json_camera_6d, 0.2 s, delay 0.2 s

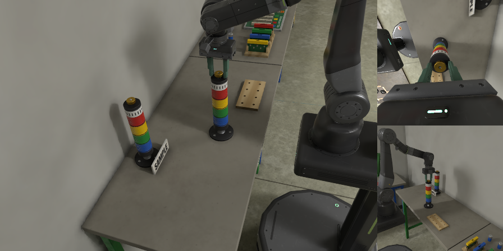R 103 -181 1079, 11 72 68, -91 -20 35, 40. Base. Camera 911, -10 -72 -69
{"arm": {"position": [0.103, -0.181, 1.079], "rotation": [-0.390, 0.662, -0.640, -0.915, -0.198, 0.352], "gripper": 0.040}, "base": [0.000, 0.000, 0.000]}

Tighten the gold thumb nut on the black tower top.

{"arm": {"position": [0.104, -0.181, 1.080], "rotation": [0.420, 0.590, -0.690, -0.901, 0.360, -0.241], "gripper": 0.040}, "base": [0.000, 0.000, 0.000]}
